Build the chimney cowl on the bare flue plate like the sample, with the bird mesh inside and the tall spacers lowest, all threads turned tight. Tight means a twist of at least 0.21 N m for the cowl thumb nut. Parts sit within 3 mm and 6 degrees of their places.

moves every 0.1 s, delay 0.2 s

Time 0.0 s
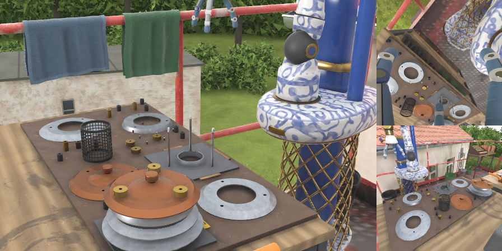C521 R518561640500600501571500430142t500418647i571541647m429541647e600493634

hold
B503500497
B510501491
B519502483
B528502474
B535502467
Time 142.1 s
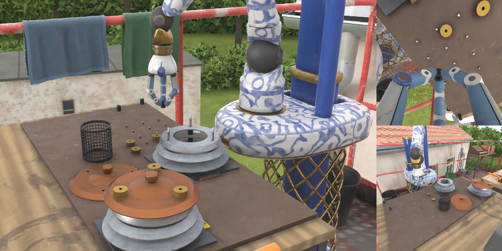C521 R479612589499600501414499550008t500486646i510506645m490506646e540496583

R521485453
R523484455500501499500
R524485459m513490492
R524487462
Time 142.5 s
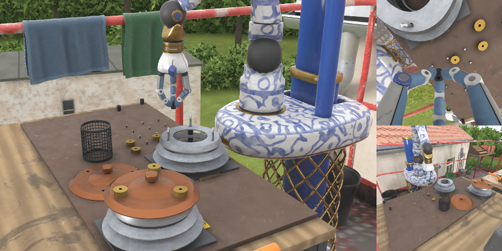C521 R488605567499600500414498550008t500486646i510506645m490506646e548493593

R521491470
R516495478
R509502488
R503507495
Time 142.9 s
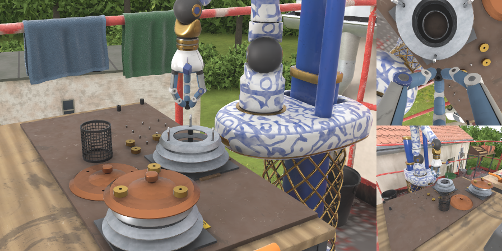C521 R498600552499600501414499551008t500486646i510506645m490506646e550493597

R500505499
Ri488491492m513490491
R500500500
hold
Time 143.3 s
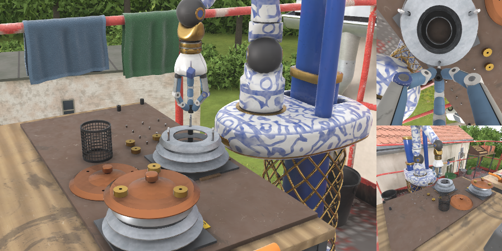C521 R499602550499600500414499551008t500486646i510506645m490506646e550493595

R500500500
R500501500
R500502500
R500504500
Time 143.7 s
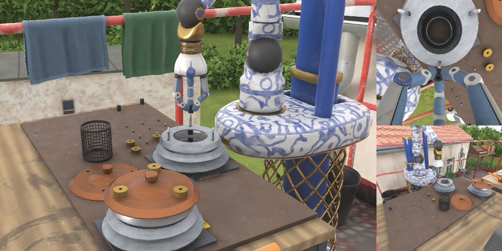C521 R499602550499600500414500551008t500486646i510506645m490506646e550493595

R500505500
R499507500
R499510500
R500514500
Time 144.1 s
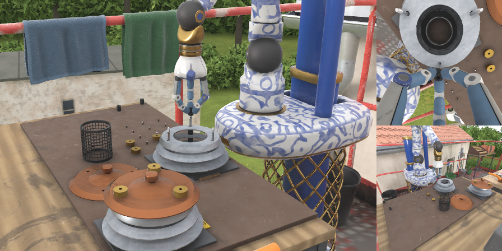C521 R499604550499600500414500551008t500486646i510506645m490506646e550493593

R500518500t500510495i491493494m509492494e501502478
R500515500t500503498i497497498m503497498e501502480
R500509499t500499500i501500500m499500500
R500504500t500499500i501501500m499500500
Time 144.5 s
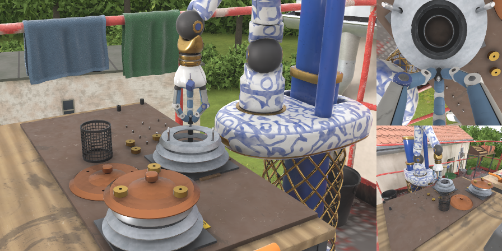C521 R499610550500600500414499551009t500486646i510506645m490506646e550494585

Rt500498500i501501500m499501500
Rt500498500i502501500m499501500
Rt500494500i506503500m494503500
Ri506503500m494504500
hold
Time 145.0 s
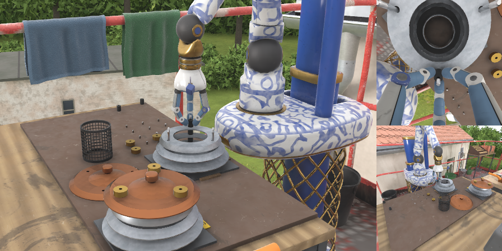C521 R499613550499600500414499551014t500483646i512507646m488507646e550494582

R500498500i503502500m497502500
R500492500t500498500i503502500m497501500
R500485501i503501500
R498478504i502501501
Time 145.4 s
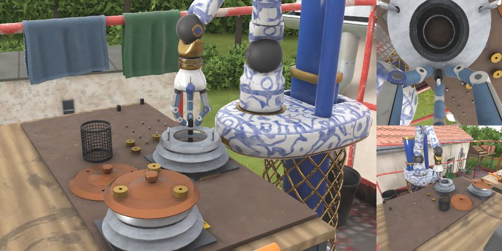C521 R499613550499600500414499551025t500478646i517510646m482511646e550494583

R495475508
R489484516
R482497525
R476505534
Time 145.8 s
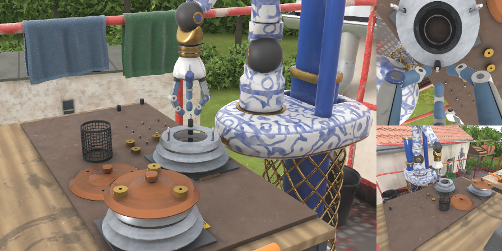C521 R498604551499600500414499551031t500477646i521512646m480511646e550493594

R472509540500500500500
R470511543
R469511543
R469511542
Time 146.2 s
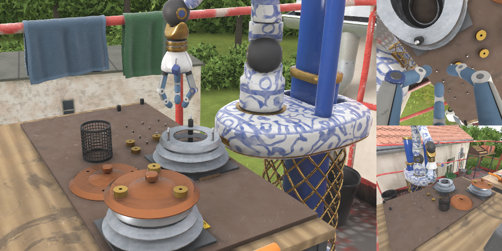C521 R488605566500600499414500551031t500477646i521512647m480511646e548493593

R469511543
R469510543
R470510543
R470510543
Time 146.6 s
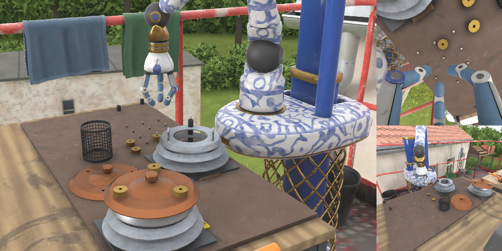C521 R475610585500600500414500551031t500477646i521512647m480511646e539496579

R469510543500500502500
R469510544
R470510544e461520508
R470510543
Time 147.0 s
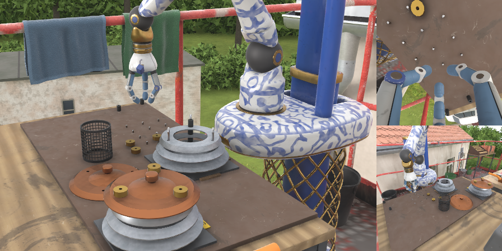C521 R463614602501600500414501551031t500477646i521512647m480511646e521503577

R469509543
R470509543501500501500
R471509541
R476509534
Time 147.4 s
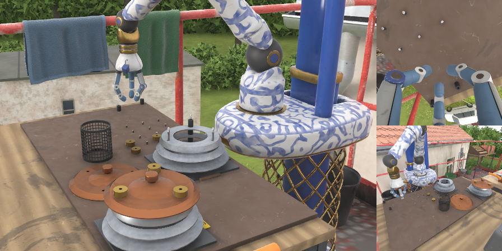C521 R450619622500600499414501551031t500477646i521512647m480511646e504513583

R481510525
R489510514
R496510505
R499506500
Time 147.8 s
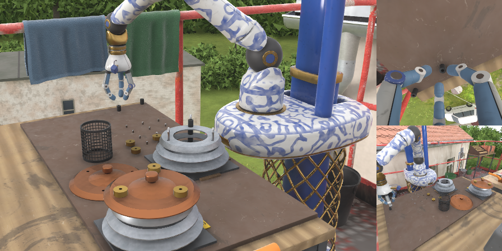C521 R438624640501600499414501551031t500477646i521512647m480511646e492523592

hold
hold
hold
hold
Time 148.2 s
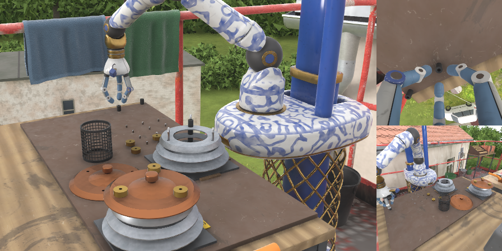C521 R437627641500600500414500551031t500477646i521512647m480511646e491525593

R500504501t500502500i498499500m502499500
R500508501t500502499i496498498m503498499
R500512500t500501500i498499500m501500500
R501513500t500504500i496498500m503498500
R501510500t500503501m503499501
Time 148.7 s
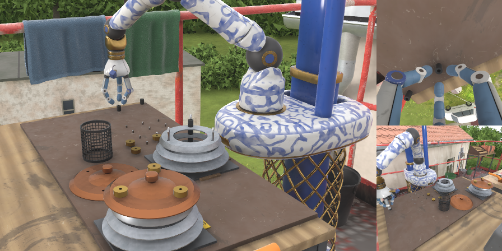C521 R437629641500600500414500551028t500478646i519511646m481511646e490525594

R500506500t500504500i496498500
R500503500t500504500i496498500m504498500
Rt500505500i496498500m504497500
Rt500504500i496498500m504497500
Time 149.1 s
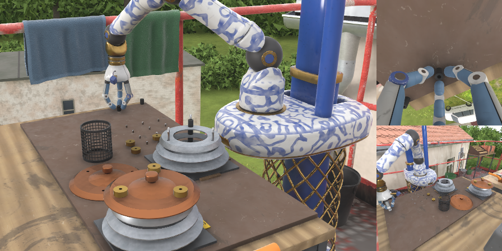C521 R437634641500600500414500551021t500482646i515509646m484510647e489527594

Rt500505500i496497500m504497500
Rt500499500i498498500m505497500
R500499500t500503498i495497497m505497497
R500494500t500509495i489494493m511494493
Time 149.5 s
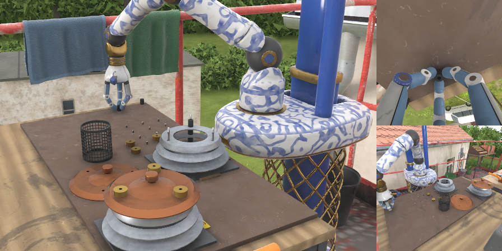C521 R437634641500600500414500551013t500486647i512507647m487507647e488527594

R500488500t500514493i484491489m515492489e503497495
R500487500e503496495
R500490500i485492491m514491491
R500494500
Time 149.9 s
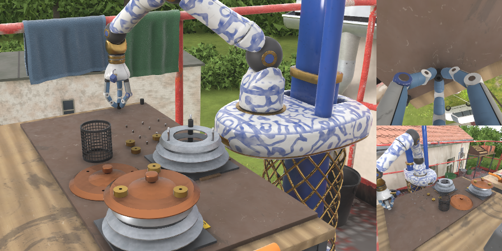C521 R437631642500600500414500551009t500487646i511506646m489506646e489527593

hold
hold
hold
R504498494
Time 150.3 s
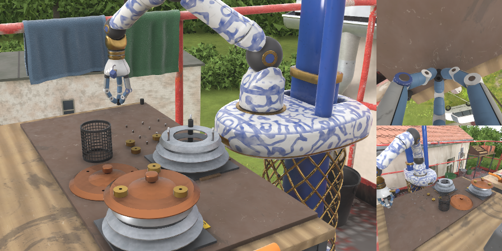C521 R437628641500600500414500551009t500487646i510506646m489506646e490525593

R510495486
R518491474
R524489464
R528488458
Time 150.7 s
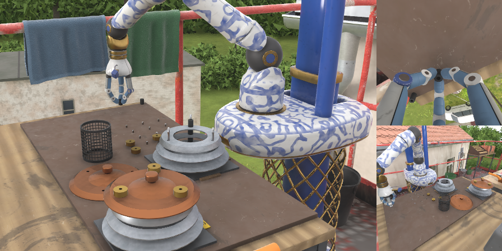C521 R440627637499600500414500551009t500487646i510506646m489506646e492523591

R529487457
R530487456
R530487456e537480481
R530487456e538482484
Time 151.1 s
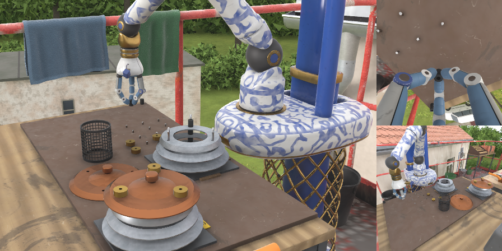C521 R452621619499600500414499551009t500487646i510506646m489506646e505512581

R530487456i487491492e540483491
R530487456499500498500e540484496
R529487456
R529487457
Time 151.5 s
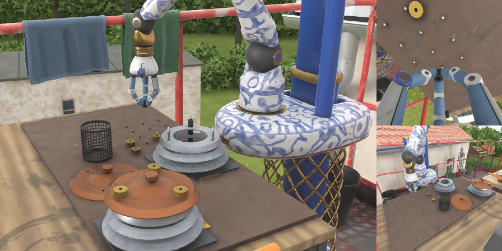C521 R465615599499600500414499551009t500487646i510506646m489506646e524503575

R530487457500500499500
R530487457
R529487457
R529487457500500499500
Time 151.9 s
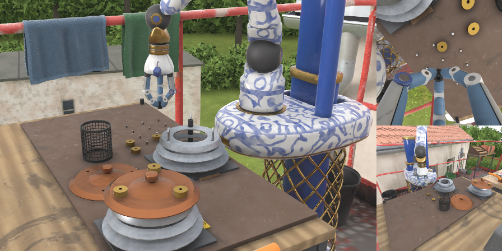C521 R478609579499600500414499551009t500487646i511505646m489506646e541496579

R530487457t500513493i486492491m513490491
R530487457
R529488457
R529491456
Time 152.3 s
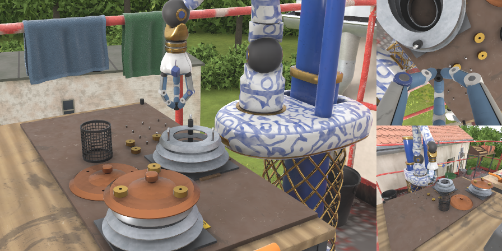C521 R491603559499600500414499550009t500487646i510506646m489506646e549493591

R529495455
R529497456
R528498458
R523500465e511503476
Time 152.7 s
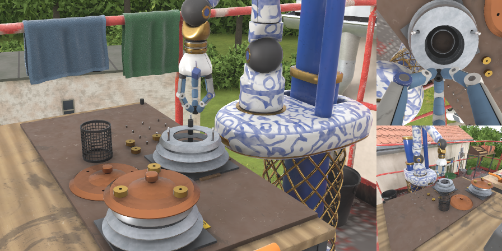C521 R504600539499600500414499550009t500487646i510506646m489506646e551493591

R517502474
R509505485
R502508494
R500506498
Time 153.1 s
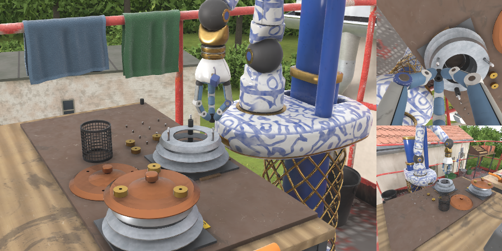C521 R513601525499600500414499550009t500487646i510506646m489506646e555494582

R500502500500500500500
hold
hold
R500501500
R500502500
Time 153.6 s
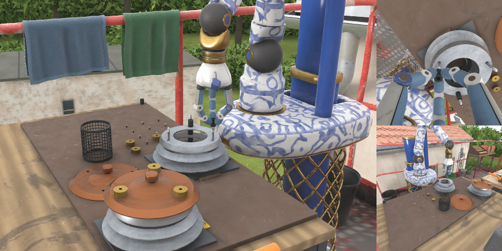C521 R514603525499600500414499551009t500487646i510506646m489506646e556495578

R500502499
R500503500
R500506500
R500510500
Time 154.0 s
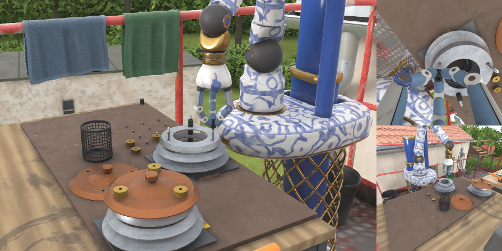C521 R514604524499600500414499551009t500487646i510506646m489506646e556495578

R500515500
R500518500t500510495i490494494m510493494
R500514500t500503498i497498498m504497498
R500509500t500499500i501500500m499500500
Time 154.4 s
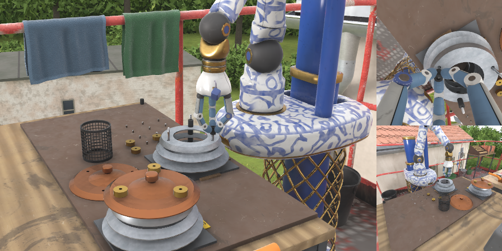C521 R514608524499600500414499551009t500487646i510506646m489506646e557496574

Rt500499500i501500500m499500500
Rt500498500i501501500m499501500
R500500500t500498500i502501500m498501500
Rt500494500i506503500m495503500
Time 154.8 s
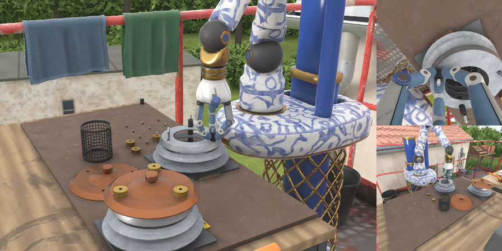C521 R514613524499600500414499551013t500485646i512507646m487507646e557497570

Ri506503500m494503500
Ri505503500m496503500
R500498500t500498500
R500492500t500498500i503502500m498502500
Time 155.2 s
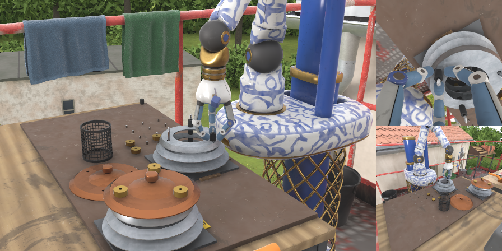C521 R514613524499600500414499551024t500479646i517509646m483509646e557497570

R499485501t500498500
R497478506
R493475512
R485482524501500500500
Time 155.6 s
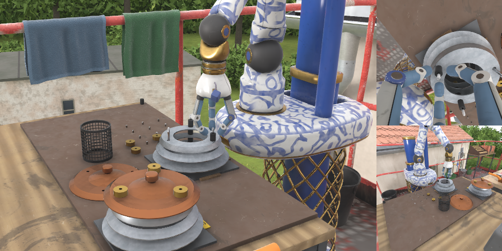C521 R513608525499600500414499551029t500477646i520511646m480511646e557496573

R478492536
R474497542501501500500
R473499545502501501500
R473501545502501501500
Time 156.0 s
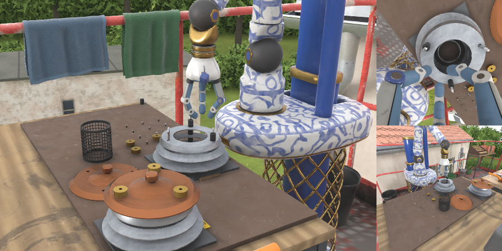C521 R506602537499600500414499551030t500477646i520512646m480511646e552493586

R473502545
R473506545502501501500
R474509545
R476510545502501501500
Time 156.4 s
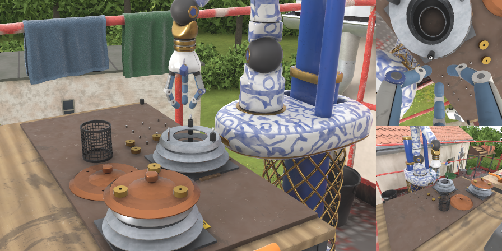C521 R495602555499600501415498552030t500477646i520512646m480511646e549493596

R479511547
R480511547501501501500e495503475
R481510548501502502500e490504472
R481510548e483505476
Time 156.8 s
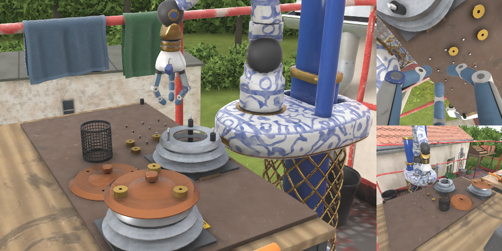C521 R484606578498600503415497553030t500477646i520512646m480511646e548493592

R482510549502501501500
R482510549502501501500
R482510549502501502500
R482509549
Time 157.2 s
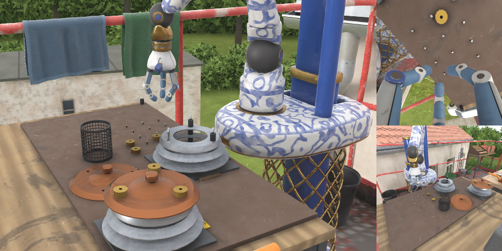C521 R477610598498600504416496555030t500477646i520512646m480512646e540496582

R482509549502501501500
R483509550502501502500
R483509549
R483509549502501501500
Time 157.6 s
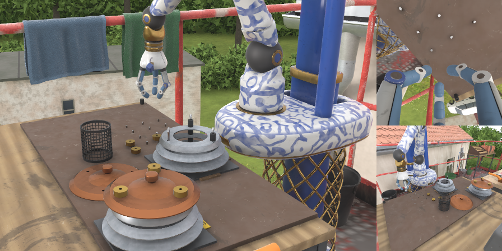C521 R469616622497600506417494556030t500477646i520512646m480512646e525500581

R482509549502501501500
R483509549502501502500
R485509547
R487509538501501501500
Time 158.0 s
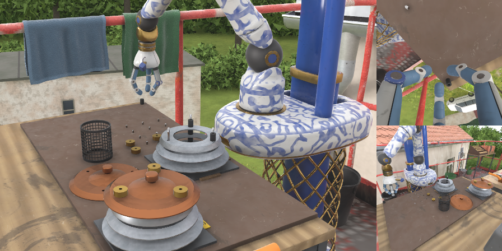C521 R462619642496600508418493556030t500477646i520512646m480512646e510507589

R490509528501501501500
R494510515
R497510505
R499506501
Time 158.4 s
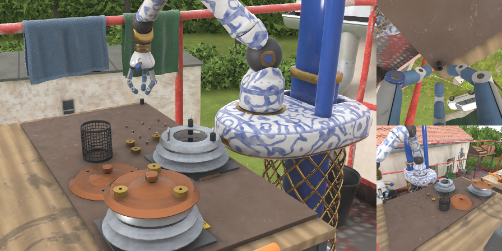C521 R457624659496600508419491558030t500477646i520512646m480512646e500515599

R500501500
hold
hold
R500504500t500502500i499499500m501499500
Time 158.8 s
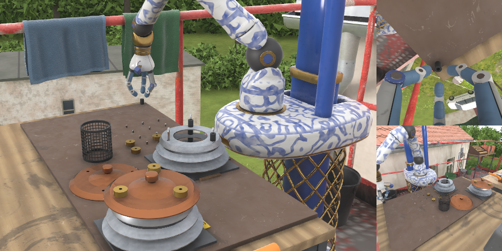C521 R456627661495599509419491558030t500477646i520512646m480512646e498516601

R500508500i498499499m503498499
R501511500t500506498i492496497m508495497e494506499
R501513500t500503501i497499501m503498501
R500510499t500503501m502499501
